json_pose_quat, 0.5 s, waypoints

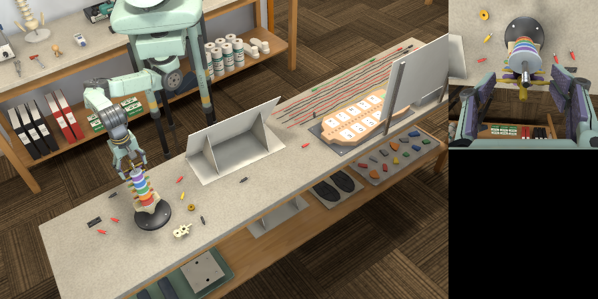R 771 -79 1033, -4 -2 -100, 57 -82 -1, 82. Base. Camera 1717 347 2039, -70 -7 -71, 2 99 -11
{"arm": {"position": [0.771, -0.079, 1.033], "rotation": [0.004, 0.953, 0.301, -0.023], "gripper": 0.082}, "base": [0.000, 0.000, 0.000]}

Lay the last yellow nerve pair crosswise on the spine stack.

{"arm": {"position": [0.771, -0.080, 1.028], "rotation": [0.004, 0.956, 0.292, -0.023], "gripper": 0.079}}
